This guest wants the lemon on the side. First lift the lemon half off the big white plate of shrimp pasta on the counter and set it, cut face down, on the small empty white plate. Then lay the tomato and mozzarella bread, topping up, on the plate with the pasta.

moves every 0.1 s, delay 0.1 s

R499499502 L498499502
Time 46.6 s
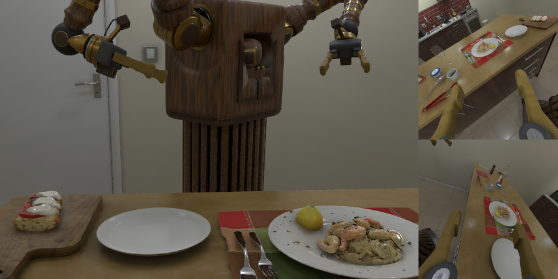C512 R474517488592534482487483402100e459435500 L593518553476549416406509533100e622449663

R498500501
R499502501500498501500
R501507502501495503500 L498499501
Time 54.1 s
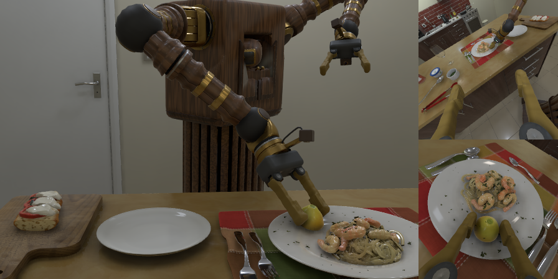C512 R548578438546567441421500439045e461493478 L593518553475549416406509533100e622449663

hold
hold
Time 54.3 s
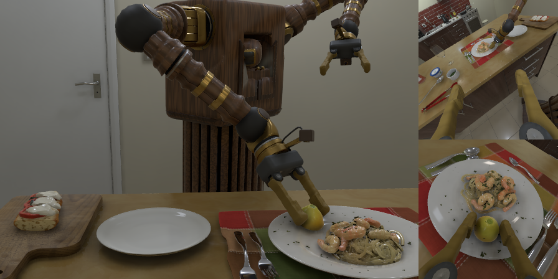C512 R548578438545567441421500439046e461492478 L593518553475549416406509533100e622449663

R498499502500500500500
hold
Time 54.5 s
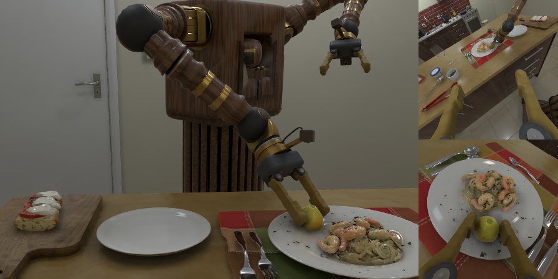C512 R548578437545567441421500439046e461492478 L593518553475549416406509533100e622449663

hold
hold
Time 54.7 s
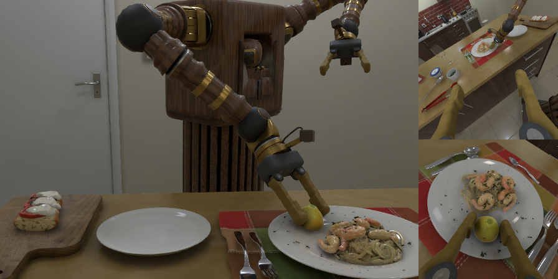C512 R548578438545567441421500439046e461492478 L593518553475549416406509533100e622449663

R497492501
R495483501
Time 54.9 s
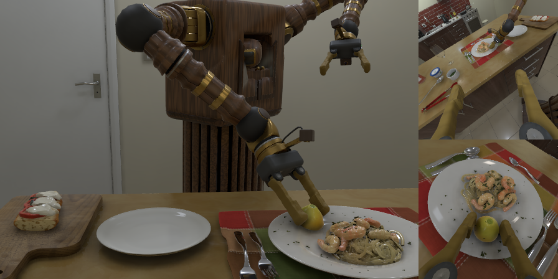C512 R548578438545567441421500439046e461492478 L593518553475549416406509533100e622449663

R487471500499502500500
R477464499498505499500
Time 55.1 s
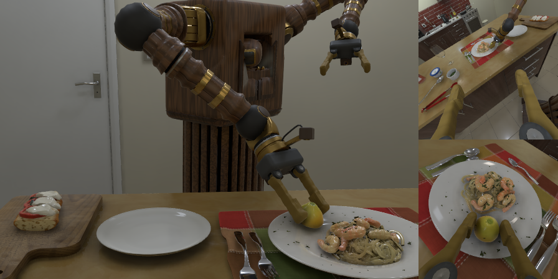C512 R547575438545567441421500439046e458490478 L593518553475549416406509533100e622449663

R460464496497508498500
R445469495495510498500
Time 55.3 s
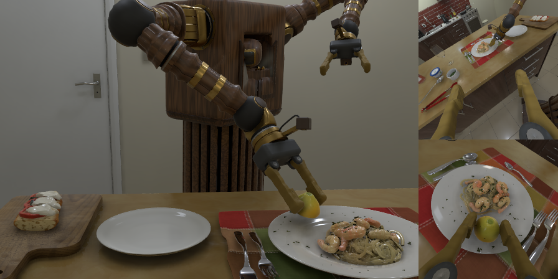C512 R544569437544566439419500442046e452488480 L593518553475549416406509533100e622449663

R434479494494512498500
R428487493494513498500
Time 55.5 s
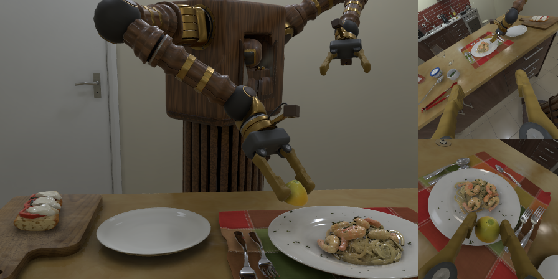C512 R535564436541564435416500446046e442489484 L593518553475549416406509533100e622449663

R426494493494513497500
R426499493494513497500
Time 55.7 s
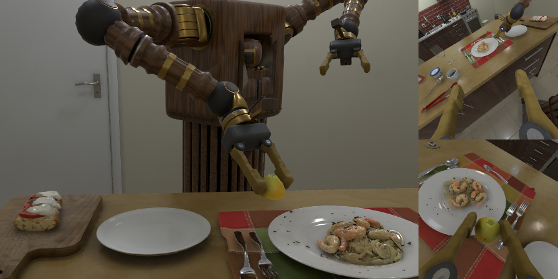C512 R523562435537561430412499452046e432491489 L593518553475549416406509533100e622449663

R425503493494513497500
R425507493494513498500
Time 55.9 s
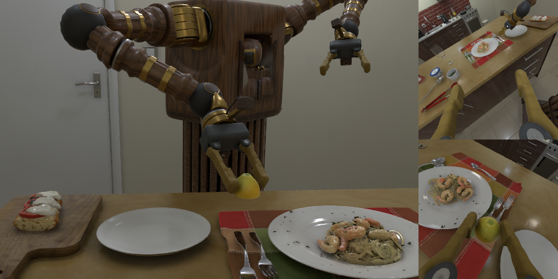C512 R512562434533558426409499459046e424494495 L593518553475549416406509533100e622449663

R426511494494513498500
R429514495494512498500
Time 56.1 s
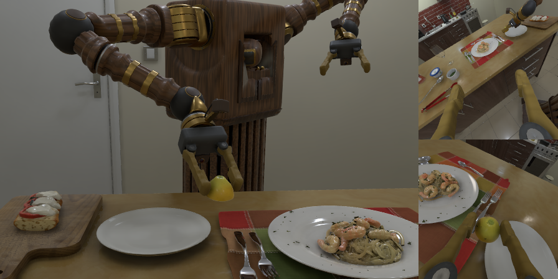C512 R500563432528555421406499466046e417496501 L593518553475549416406509533100e622449663

R437516496494511498500e492500508
R448517496496509498500
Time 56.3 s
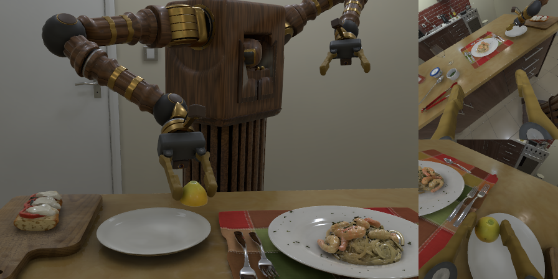C512 R489566431524552418404499472046e413497506 L593518553475549416406509533100e622449663

R463515498
R476512499499503499500
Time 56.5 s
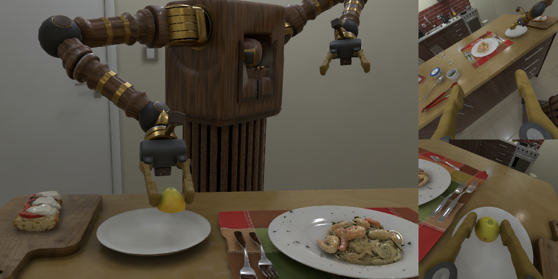C512 R480569430520549415403500477046e411497508 L593518553475549416406509533100e622449663

R485509501
R491505501
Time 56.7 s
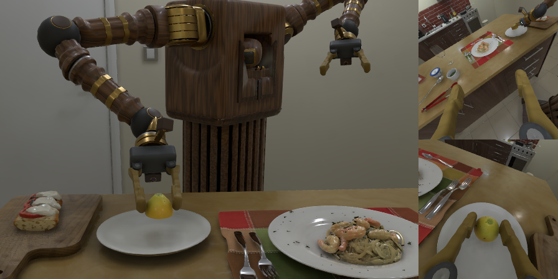C512 R477571430519549415402500478046e411498509 L593518553475549416406509533100e622449663

R495503501
hold
